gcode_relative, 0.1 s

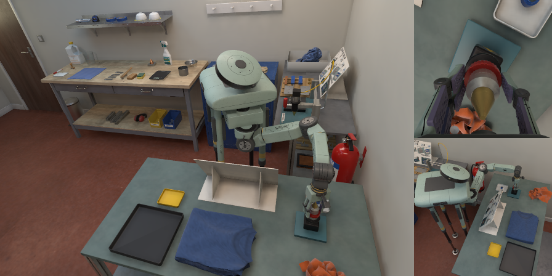R 730 170 965, 0 0 -100, 3 100 0, 54. Base. Camera 1417 -319 1977, -80 6 -59, 15 98 -11

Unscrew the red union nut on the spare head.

G91 G1 X0.0 Y0.0 Z0.0 A-0.1 B0.3 C11.8 S41.3
